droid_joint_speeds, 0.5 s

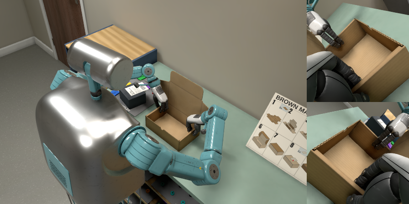R joints 47 26 -39 87 74 -84 -54, 478 -117 61, 0 0 -100, 0 100 0, 3, tips 16 38 124, 21 56 125, 5 56 125. L joints 54 32 -52 87 83 -75 -52, 478 112 60, 0 0 -100, 0 100 0, 3, tips 15 -37 124, 20 -55 125, 5 -56 125. Torso joints 347. Base. Camera -326 -693 1146, 51 54 -67, 73 -69 0

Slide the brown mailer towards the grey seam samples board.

[0.00, 0.00, 0.00, 0.00, 0.00, 0.00, 0.00, 0.91, -0.008, -0.069, 0.035, 0.002, 0.050, 0.022, 0.000, 0.030, 0.013, 0.00, 0.00, 0.00, 0.00, 0.00, 0.00, 0.00, 0.91, -0.008, 0.069, 0.031, 0.002, -0.049, 0.022, 0.000, -0.027, 0.012, 0.000, 0.000, 0.000, 0.000]
